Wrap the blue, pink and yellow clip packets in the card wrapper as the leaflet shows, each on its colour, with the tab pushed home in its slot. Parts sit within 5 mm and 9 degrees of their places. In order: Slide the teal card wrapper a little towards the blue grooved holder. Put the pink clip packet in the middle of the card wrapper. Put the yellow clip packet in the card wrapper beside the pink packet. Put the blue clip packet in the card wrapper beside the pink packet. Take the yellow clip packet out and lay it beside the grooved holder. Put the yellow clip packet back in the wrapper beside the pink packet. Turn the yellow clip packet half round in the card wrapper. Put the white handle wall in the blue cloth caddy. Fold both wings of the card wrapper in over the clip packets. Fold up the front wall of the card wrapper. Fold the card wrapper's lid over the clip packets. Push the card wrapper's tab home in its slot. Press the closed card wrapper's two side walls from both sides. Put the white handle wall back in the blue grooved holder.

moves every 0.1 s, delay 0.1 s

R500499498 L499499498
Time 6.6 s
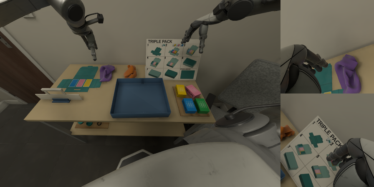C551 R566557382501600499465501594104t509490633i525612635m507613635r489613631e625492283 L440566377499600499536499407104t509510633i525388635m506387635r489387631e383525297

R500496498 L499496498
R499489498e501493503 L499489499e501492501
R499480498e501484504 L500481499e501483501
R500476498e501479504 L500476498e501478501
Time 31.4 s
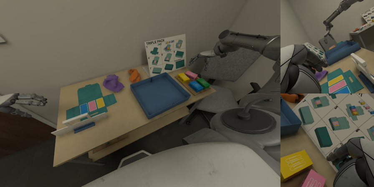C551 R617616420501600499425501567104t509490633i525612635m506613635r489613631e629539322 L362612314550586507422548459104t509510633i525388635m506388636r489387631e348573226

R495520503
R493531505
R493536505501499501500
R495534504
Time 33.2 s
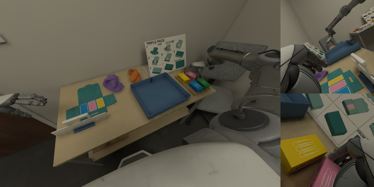C551 R614640423500600500425500566094t509495634i525605636m506605635r489604631e624554328 L362612314550586507422548459104t509510633i525388635m506388636r489387631e348573226

Rt501531502i499491503m500496501
Rt500532501i499485503m500493501
Rt500530499i499480503m500490500r500493501
Rt500529499
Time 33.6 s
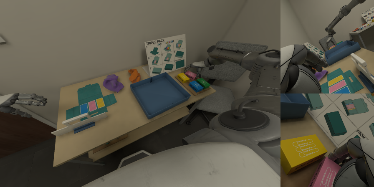C551 R614639423500600500425500566090t510500635i525608636m506606636r489606631e624554328 L362612314550586507422548459104t509510633i525388635m506388636r489387631e348573226

Rt500530499
R500493499t500531499i499483502m500492500
R500481499t500532500
R498466498t500532500e503478497
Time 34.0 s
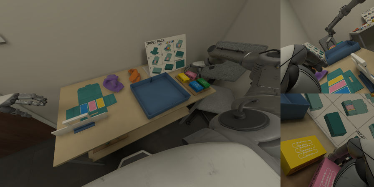C551 R613635422500600500425500566089t510499634i525605637m506604636r489604632e625552327 L362612314550586507422548459104t509510633i525388635m506388636r489387631e348573226

R494454496t500532500i499485502
R482452492500501500500t500532499
R463461485499502500500t500532499
R448474480500503500500t499532499
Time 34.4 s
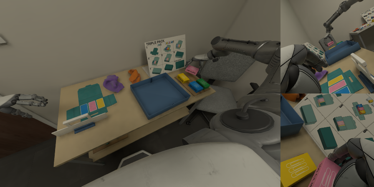C551 R605620420501600500426501567089t510499634i525605637m506604636r489604632e629540322 L362613314550586507422548459104t509510633i525388635m506388636r489387631e348574226

R441488477500503500500t499531500
R438496475500503500500t499531500
R437500474500504501500t499531500
R437500474500504501500t499532499
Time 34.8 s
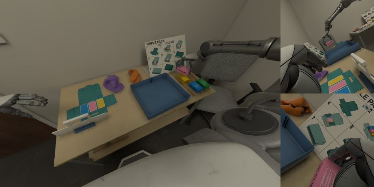C551 R580617410502600500430501571089t510499634i525604637m506604636r489604632e631533317 L362613314550586507422548459104t509510633i525388635m506388636r489387631e348574227

R437500475500504501500t499532499
R437500475500504501500t499532499
R437500475500504501500t499531499e491512515
R438500476500504501500t499531499e488515520
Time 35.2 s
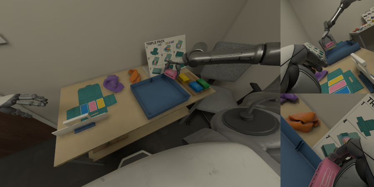C551 R553617400502600499434502575089t510499634i525605637m506604636r489604632e629536321 L362612314550586507422548459104t509510633i525388635m506388636r489387631e348573227

R436500476500504501500t499531500e484521525
R436500478500504501500t498531500e478526530
R436501482501504501500t498531500e472529533
R435500485501503501500t498532499 Le500502503
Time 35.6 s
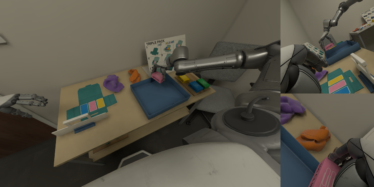C551 R526617391501600500439501579089t510499634i525604637m506604636r489604632e621545332 L362612314550586507422548459104t509510633i525388635m506388636r489387631e348573227

R435500484500503500500t498532499
R435498482500503500500t498531499
R435501479500504501500t498531499r501495500
R436499477500504501500t498531499
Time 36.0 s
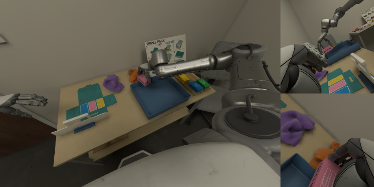C551 R498618384501600499443501582089t510499634i525605637m506604636r489604632e602557347 L362612314550586507422548459104t509510633i525388635m506388636r489387631e349573226

R438499474500503500500t498531499
R440499471501503500500t498531499
R441500467500504500500t498531499r500494501e434516519
R442499467500504500500t498531499e432512514
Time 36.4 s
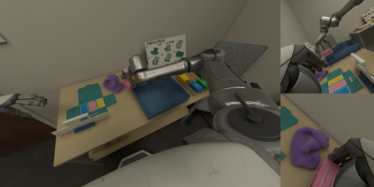C551 R469618370501600499449501586089t510499634i525604637m506604636r489604631e576566357 L362612314550586507422548459104t509510633i525388635m506388636r489387631e349573226

R442499468500503500500t498531499e430511509
R442500470501503501500t498531499m500493500r500495500e430511504
R441500472501504501500t498531499e429509499
R440502474500504500500t497531499e429508493
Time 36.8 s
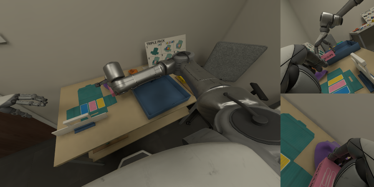C551 R447619360501600499453501588089t510499634i525604637m506604636r489604631e547570359 L362612314550586507423548459104t509510633i525388635m506388636r489387631e349573226

R441507474500503500500t497531499r500494501e432508488
R444514476t497531499e438511483
R447520478t497531499e444513479
R455521482t497531499e454512479
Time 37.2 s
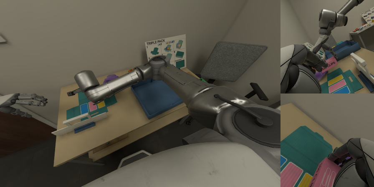C551 R422625350502600499455502590089t510499634i525604637m506604636r489604632e520574353 L363612314550586507422548459104t509510633i525388635m506388636r489387631e349573226

R467517487t497531499r500495500e467510483
R482511493t497531499e481507489
R494504497t497531499
Rt497531499r500494501
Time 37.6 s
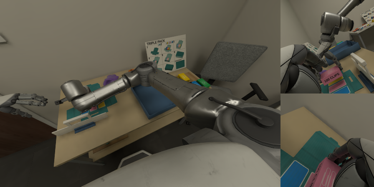C551 R412630346501600499455501590089t510499634i525604637m506604636r489604631e511577348 L363612314550586507423548459104t509510633i525388635m506388636r489387631e349573226

Rt497531499
Rt497531499
Rt497531499
Rt497531499r500495500
R503498501t497531499
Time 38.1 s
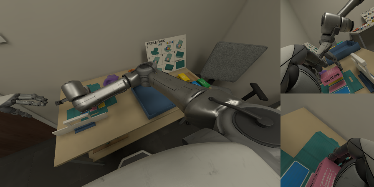C551 R412630346501600499455501589089t510499634i525604637m506604636r489604631e511577348 L363612314550586507423549459104t509510633i525388635m506388636r489387631e349573226

Rt497531499
R502499500t496531499r500494501
Rt496531499
Rt496531499
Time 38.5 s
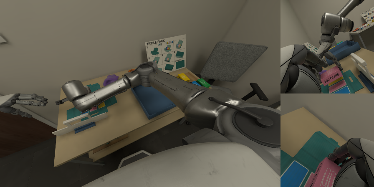C551 R413630346501600499455501589089t510499634i525604637m506604636r489604631e511577348 L363612314550586507423549459104t509510633i525388635m506388636r489387631e349573226

R501500499t496531499
R501507499500501500500t496531499
R500516499t496531499
R500521498t496531499
R501522498t496531499
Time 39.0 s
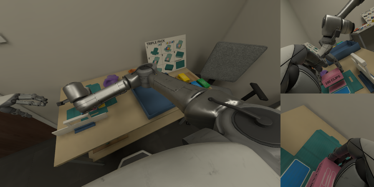C551 R412635346501600499456501590089t510499634i525604637m506604636r489604632e511581347 L363612314550586507423548459104t509510633i525388635m506388636r489387631e349573226

R501517499t496531499
R502511500t496531499i499486502e498504498
R502504499t496531499
Rt496531499m501493500
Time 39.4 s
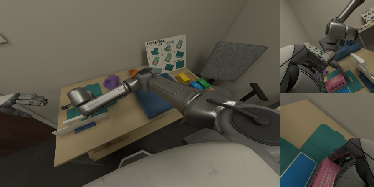C551 R412641346501600500456500590089t510499634i525605637m506604636r489604632e511583346 L363612314550586507423548459104t509510633i525388635m506388636r489387631e349573226

R501502500t496531499
Rt496531499r501495501
R501499500500500500500t496531499
Rt496531499
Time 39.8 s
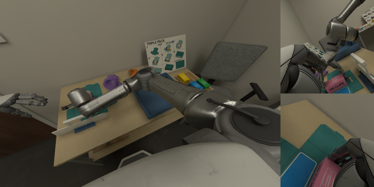C551 R412641346500600501456499590089t510499634i525605637m507604636r490604632e511583346 L362612315550586507423548459104t509510633i525388635m506388636r489387631e349573227

Rt496531499
Rt496531499
Rt496531499
R501498499500500500500t496531499r500495500
Rt496531499
Rt496531499
Rt496531499
R502499500t496523500i499489502m500494500r500496501
Rt499508501i500496501m500498500r500499500
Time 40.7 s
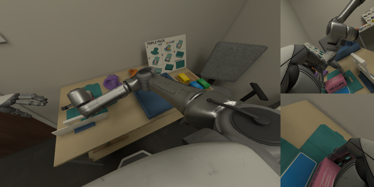C551 R412641346500600501456500590089t510499634i525605637m507604636r490604631e511583346 L363612314550586507423549459104t509510633i525388635m506388636r489387631e349573226

Rt500499500i500500501m500501500r500501500
Ri499500500
Ri499500500m500501500r500501500
Rt500500501m500501500r500501500
